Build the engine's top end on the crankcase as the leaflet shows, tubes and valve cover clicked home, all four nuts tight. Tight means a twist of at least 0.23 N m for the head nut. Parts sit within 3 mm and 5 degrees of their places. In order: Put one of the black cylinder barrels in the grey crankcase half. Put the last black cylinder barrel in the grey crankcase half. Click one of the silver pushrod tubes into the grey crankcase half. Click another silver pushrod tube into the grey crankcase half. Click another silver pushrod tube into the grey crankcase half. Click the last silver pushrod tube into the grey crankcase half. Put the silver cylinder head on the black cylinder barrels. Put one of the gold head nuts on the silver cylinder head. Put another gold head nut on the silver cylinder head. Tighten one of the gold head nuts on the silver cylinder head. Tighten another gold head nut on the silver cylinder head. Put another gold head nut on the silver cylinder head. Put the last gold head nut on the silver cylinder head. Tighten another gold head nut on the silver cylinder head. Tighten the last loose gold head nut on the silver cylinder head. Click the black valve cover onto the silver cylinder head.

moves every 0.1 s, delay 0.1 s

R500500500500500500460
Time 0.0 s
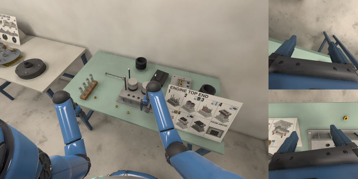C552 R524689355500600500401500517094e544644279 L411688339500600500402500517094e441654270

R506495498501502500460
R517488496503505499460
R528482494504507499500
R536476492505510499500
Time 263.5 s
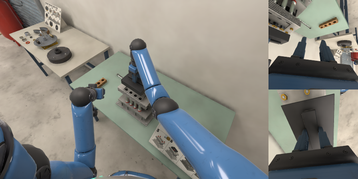C552 R504650385499600500437500423032e529610310 L451643358502574567400500503040e449656262

R501509498
R500509499
R499508500
R499504500
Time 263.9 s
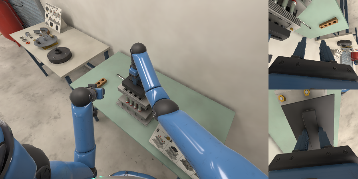C552 R504654385499600500437500423032e529611311 L451643358502574567400500503040e448656263

R500501500
hold
hold
hold
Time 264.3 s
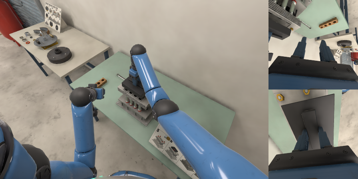C552 R504655385499600500437500423032e529611310 L451643358502574567400500503040e449656263

hold
R500502497
R501506495501500499500
R501508495503500499500
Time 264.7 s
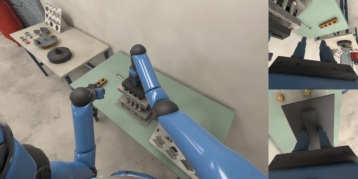C552 R504656385499600500437500423032e529612310 L451643358502574567400500503040e449656263

R500508496503500500500
R500509497503500500500
R500509498
R500508499501500500500
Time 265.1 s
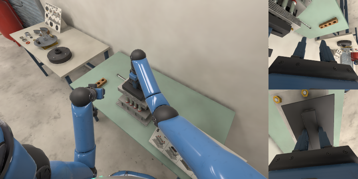C552 R504661383500600505437504423032e530618306 L451643358502574567400500503040e448656263

R500506501501500500500
R500503503
R499500505
R499499506
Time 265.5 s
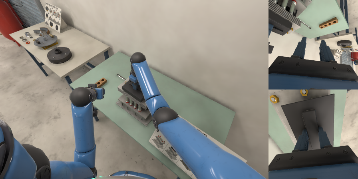C552 R504663384500600506437504423032e530617306 L451643358502574567400500503040e448656263

R500499505
R500499505499500500500
R500500505497500500500
R500500505497500500500
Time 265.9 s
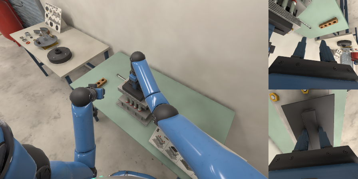C552 R504664386500600503436502423032e529613310 L451643359502574567400500503040e449656263

R500500504498500500500
R500502502
R500504500
R500506499
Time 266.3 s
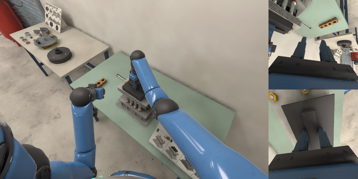C552 R504665386500600499436499423032e529611311 L451643359502574567400500503040e449656263

R501507499
hold
R500507500
hold
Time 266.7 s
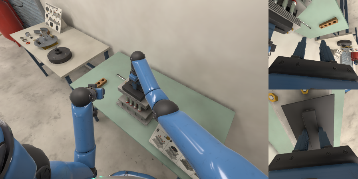C552 R504665386500600500436500423032e529611311 L451643359502574567400500503040e449656264

hold
R500504500
R500501500
R500498501
R499496501
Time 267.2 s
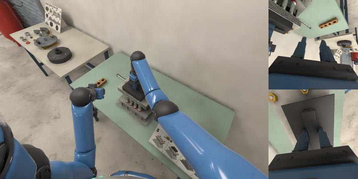C552 R504665385500600500436500423032e529612310 L451643358502574567400500503040e449656263

R499495501
hold
hold
R499496501500500500518
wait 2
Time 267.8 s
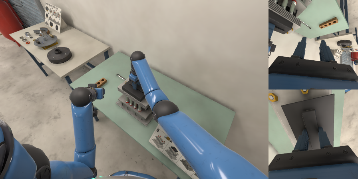C552 R504665385500600500436500423032e529612310 L451643358502574567400500503040e448656263

hold
hold
hold
hold
hold
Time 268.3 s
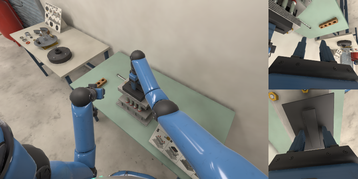C552 R504664385500600500436500423050e529611310 L451643358502574567400500503040e449656263

hold
R501487499
R501475498501500500510
R503475492504500501500
R505481484507500503500
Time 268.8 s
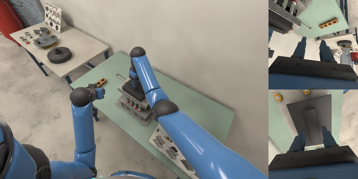C552 R505656384499600503436501423050e530614308 L451643358502574567400500503040e449656263

R507485478510500504500
R509487474512500504500
R510489470514500504500
R510489469515500505500
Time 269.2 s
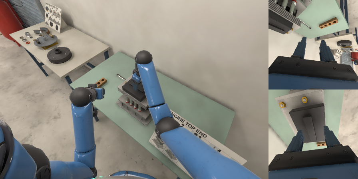C552 R508651375493598518436510424060e533627299 L451643358502574567400500503040e448656263

R510489470514500505500
R508491476511500504500
R506495483508500503500
R503498492
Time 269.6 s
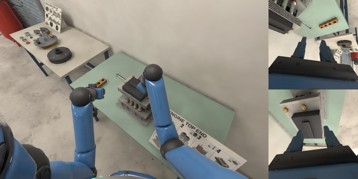C552 R512646363486591538435521427060e539642282 L451643359502574567400500503040e448656263

hold
hold
hold
hold
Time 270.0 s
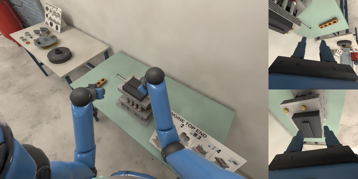C552 R512646362486591539435521427060e539643281 L451643358502574567400500503040e449656263

hold
hold
hold
hold
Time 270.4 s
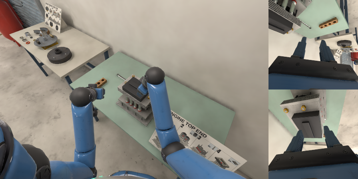C552 R512646362486591539435521427060e539643281 L451643358502574567400500503040e448656263

hold
hold
hold
hold
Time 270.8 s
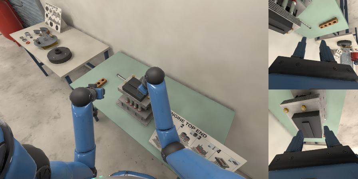C552 R512646362486591539435521427060e539643281 L451643358502574567400500503040e449656263

hold
hold
hold
hold
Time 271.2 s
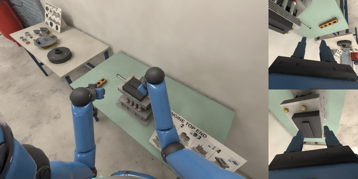C552 R512646362486591539435521427060e539643281 L451643358502574567400500503040e449656263

done
